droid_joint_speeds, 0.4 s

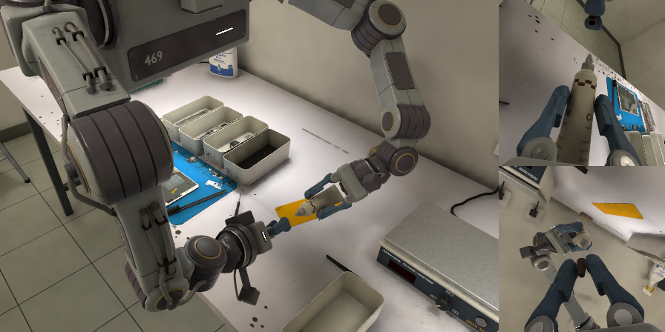R joints 84 14 4 92 -68 -8 -147, 309 -45 140, 5 95 -31, -72 -18 -67, 9. L joints 66 31 72 70 40 -55 51, 313 78 112, -45 -79 -42, -83 20 52, 29. Torso joints 558. Base. Camera 592 -441 658, -52 59 -62, 75 66 0

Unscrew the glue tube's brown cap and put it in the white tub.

[0.24, 0.03, 0.12, 0.00, 0.49, -0.05, 1.34, 0.92, -0.02, 0.18, -0.05, 0.21, -0.11, 0.19, -0.22, 0.67, 0.000, 0.000, 0.000, 0.000]
